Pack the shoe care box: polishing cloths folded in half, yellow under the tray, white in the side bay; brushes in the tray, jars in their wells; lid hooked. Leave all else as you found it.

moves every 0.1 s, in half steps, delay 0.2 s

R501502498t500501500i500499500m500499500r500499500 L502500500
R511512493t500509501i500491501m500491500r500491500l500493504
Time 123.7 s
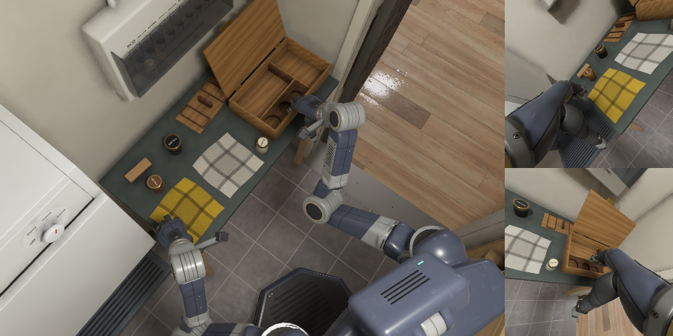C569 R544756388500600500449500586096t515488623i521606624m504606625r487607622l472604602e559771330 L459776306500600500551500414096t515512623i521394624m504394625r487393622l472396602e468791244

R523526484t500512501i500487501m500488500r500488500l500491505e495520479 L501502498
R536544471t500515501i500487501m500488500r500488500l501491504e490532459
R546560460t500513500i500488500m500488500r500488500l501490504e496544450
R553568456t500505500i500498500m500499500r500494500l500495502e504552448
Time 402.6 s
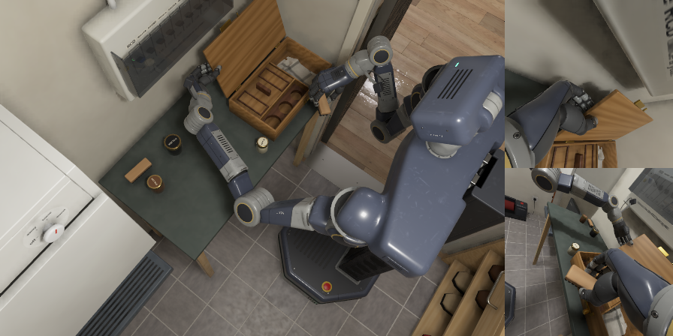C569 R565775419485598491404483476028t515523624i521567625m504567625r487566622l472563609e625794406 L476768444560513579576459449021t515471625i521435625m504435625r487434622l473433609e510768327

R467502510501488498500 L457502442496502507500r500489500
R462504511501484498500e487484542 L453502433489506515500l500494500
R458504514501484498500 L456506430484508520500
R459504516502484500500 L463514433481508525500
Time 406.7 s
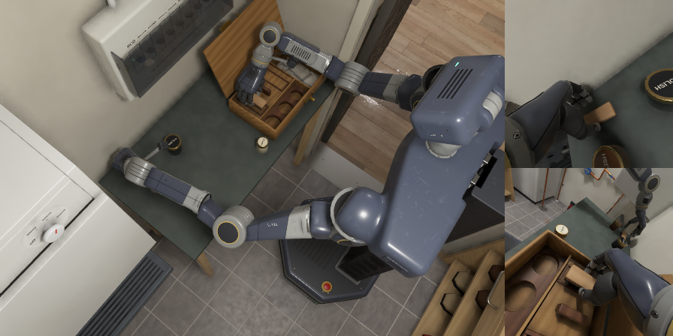C569 R510796433504600497442500419028t515523625i521567626m504567625r488566622l472563609e590766434 L413805372501600506574503433048t515484625i521421625m504421625r487421622l473419610e496752309

L502516500
R502512500 L502510500
L502506501
hold
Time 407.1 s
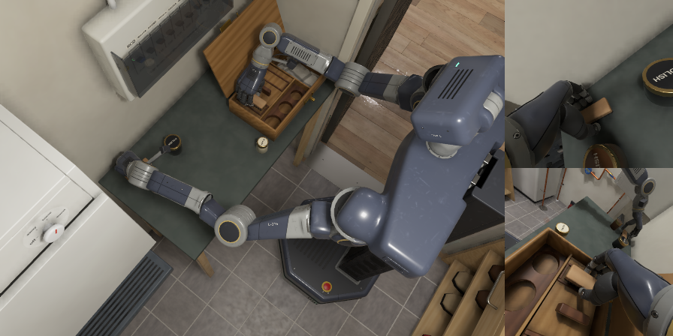C569 R510797433503600498442500419028t515523625i521567626m504567625r488566622l472563609e589766434 L413810371501600506574503433048t515484625i521421625m504421625r487421622l473419610e497753310

L502502500
hold
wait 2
R504506501 L502498500
R504502501
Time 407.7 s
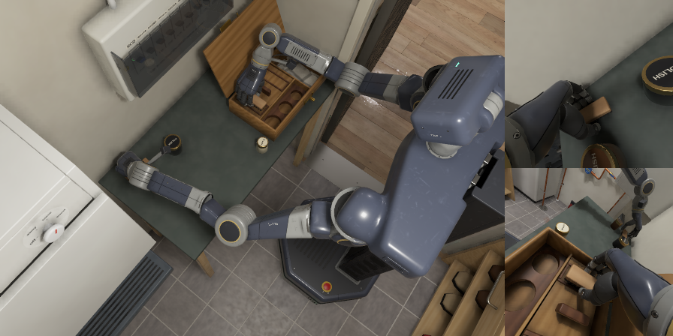C569 R510797433504600498442500419028t515523625i521567626m504567625r488566622l472563609e589766434 L413810371501600506574503433048t515484625i521421625m504421625r487421622l473419610e497753310

L504498499
hold
hold
hold
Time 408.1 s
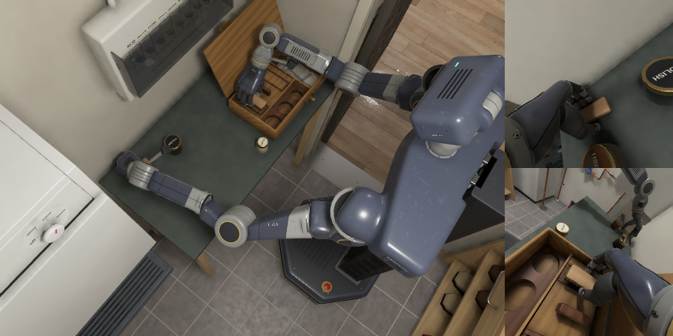C569 R510797433504600498442500419028t515523625i521567626m504567625r488566622l472563609e589766434 L413810371501600506574503433048t515484625i521421625m504421625r487421622l473419610e497753309

Rt501517496i499491498m500495499r500497499 Lt500493500i500504500m500504500r500505500l500503500
Rt500506499i500497499m500498499r500499500 Li500505500m500505500l500504500
Rt500499500i500501500m500501500r500501500l500501500 Lt500493500i500505500m500505500r500506500
Rt500498500i500502500m500502500r500502500l500503500 Lt500495500i500505500m500505500r500506500l500504500
Rt500497500i500503500m500503500r500503500l500504500 Lt500495500i500505500m500505500r500506500
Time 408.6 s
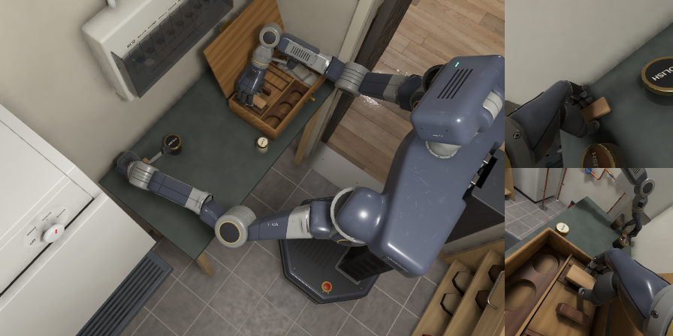C569 R510797433504600497442500419030t515522625i521567626m504567625r488567622l472563609e590766434 L413810371501600506574503433038t515478625i521425625m504426625r487426622l473422609e497753309

Rt500496500i500504500m500504500r500504500l500505500 Lt500498500i500505500m500505500r500503500l500504500
Rt500498500i500504500m500504500r500506500l500510500 L502500500t500498499i499500500m500501500l500505500
Rt500500499 Lt501490497i499503499m500501499r501502499l500507500
Rt500502500r500502500 Lt501481495i499507498m500503499r501503499
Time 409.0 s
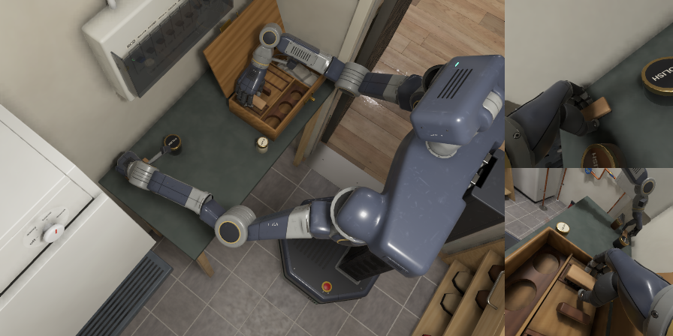C569 R510798433504600497442500419039t515518625i521572626m504572625r488572622l472570609e590766434 L413810371501600506574503433032t515477625i521430626m504430626r487430622l473427610e497753309

Lt501477493i500511497m500505498r500504499
Rt500501500 Lt501479494i500512497m500506498r500503499
hold
Lt500480494
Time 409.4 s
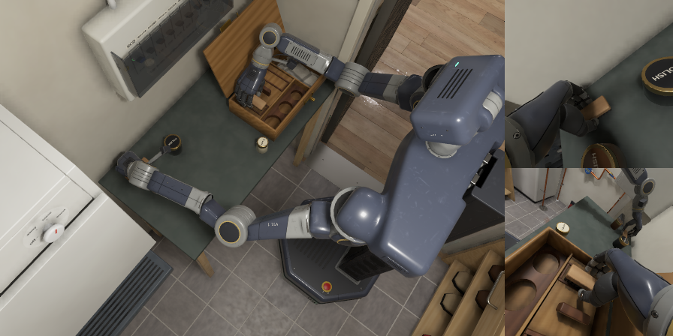C569 R510798433504600497442500419038t515520625i521574626m504573625r488574622l472575609e590766434 L413810371501600506574503433029t516473624i521430625m504430625r487431622l473433610e497753309

hold
hold
R501500498493500506500
R501498498488500509500
R501498498486500512500
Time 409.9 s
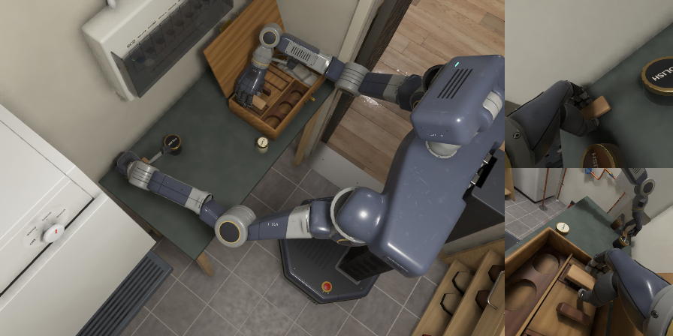C569 R510797433503600497442499419038t515520624i521574626m504573625r488574622l472576609e590766434 L413810371501600506574503433029t516474624i521430625m504430625r487431622l473433610e497753309

R500500498486500512500
R500500498484500512500
R501500498486500512500
R502500500491500506500
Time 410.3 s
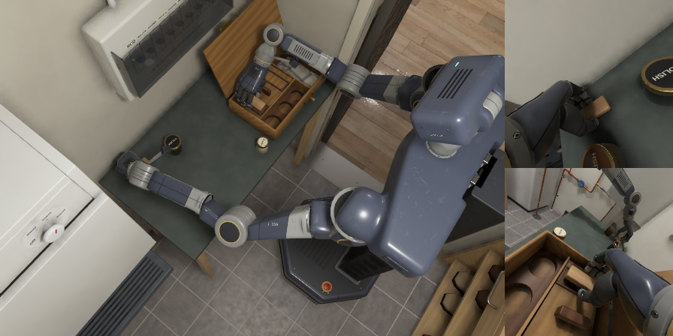C569 R509797432494599485442484420038t515520624i521574626m504573625r488574622l472576609e592769433 L413810371501600506574503433029t516474624i521430625m504430625r487431622l473433610e497753309

R502498500
R505494503
R510490506 Lt499480494
R509478504
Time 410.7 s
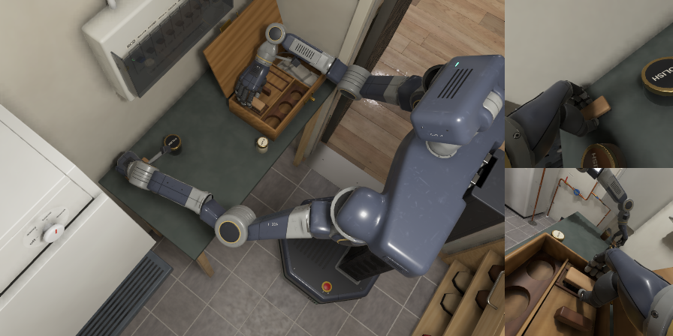C569 R509796432491598481443479421038t515520624i521574626m504573625r488574622l472576609e592769433 L413810371501600506574503433029t516474624i521430625m504430625r487431622l473433610e497753309

R506468501
R505464497
R505468497
R503476497
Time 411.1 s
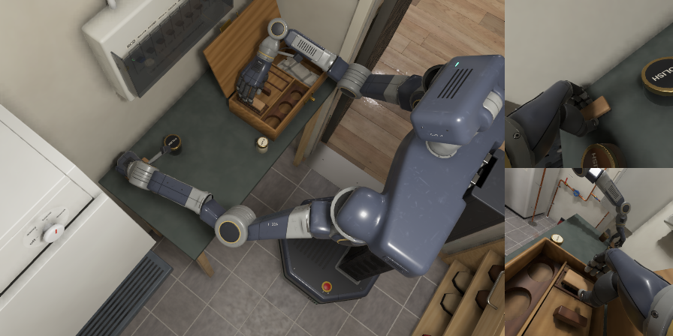C569 R510791433491598481443479421038t515520624i521574626m504573625r488574622l472576609e592769434 L413810371501600506574503433029t515474624i521430625m504430625r487431622l473433610e497753309

R504484499
R502492500
R501496498
hold
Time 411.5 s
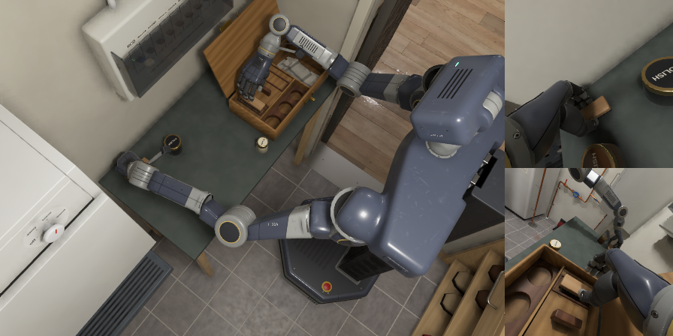C569 R511786433491598481443479421038t515520624i521574626m504573625r488574622l472576609e592767434 L413810371501600506574503433029t515474624i521430625m504430625r487431622l473433610e497753309

hold
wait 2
R505498485502506500500t500497500i500504500m500504500r500504500l500504500
R508496465504514499500t500489500i500511500m500511500r500511500l501509500
R512496448505522497500t500490500
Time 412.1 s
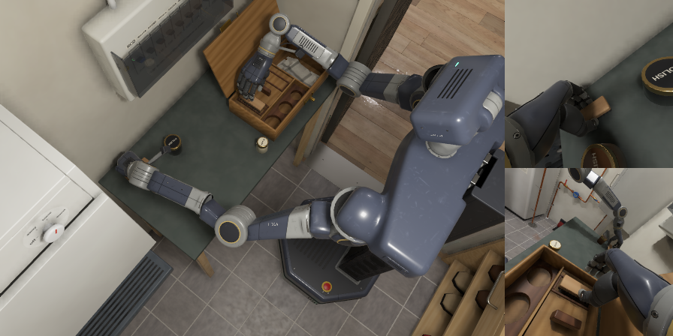C569 R511786432491598481442479421038t515520624i521574626m504573625r488574622l472576609e592768434 L413810371501600506574503433029t515474624i521430625m504430625r487431622l473433610e497753309

R516496437505528497500e529542476
R515496435507528496500l499503500
R514498437507528496500
R513502441507530494500
